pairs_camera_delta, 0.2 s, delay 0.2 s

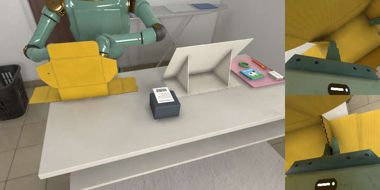R -431 -19 1002, 5 92 40, -98 12 -14, 2. L -240 -72 993, -20 97 14, -81 -24 53, 0. Base. Camera 1400, -1 -79 -62

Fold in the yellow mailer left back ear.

R: position x=+0 y=+6 z=+4 rotation rx=+1.0 ry=-0.1 rz=+0.1 grip=-2 | L: position x=-3 y=-30 z=+9 rotation rx=+5.6 ry=+9.3 rz=+0.2 | base forward=+0 left=+0 turn_left=+0.0
